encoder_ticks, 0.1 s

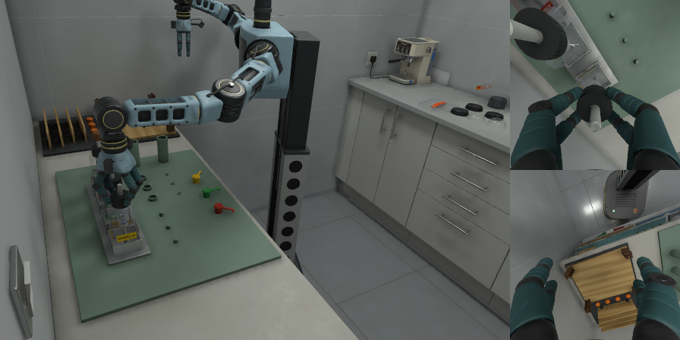R joints 154 85 -129 126 -71 107 132, 340 -331 348, 0 0 -100, 0 100 0, 112, tips 19 -66 131, 19 66 131, -19 66 131, -19 -66 131. L joints 65 62 -51 46 -110 93 144, 487 601 180, 0 0 -100, -97 26 0, 30, tips 19 22 131, 19 -24 132, -19 -24 132, -19 23 132. Torso joints 800. Base. Camera 299 1469 736, -15 -86 -48, -99 14 6
3803,3013,576,3486,1242,3262,3555,112,19,-66,131,19,66,131,-19,66,131,-19,-66,131,2786,2759,1466,2577,802,3112,3691,30,19,22,131,19,-24,132,-19,-24,132,-19,23,132,800,0,0,2048

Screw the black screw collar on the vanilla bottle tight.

3803,3013,576,3486,1242,3262,3556,112,19,-66,131,19,66,131,-19,66,131,-19,-66,131,2803,2753,1443,2559,810,3111,3265,16,19,21,129,19,-16,129,-19,-17,129,-19,17,129,800,0,0,2048
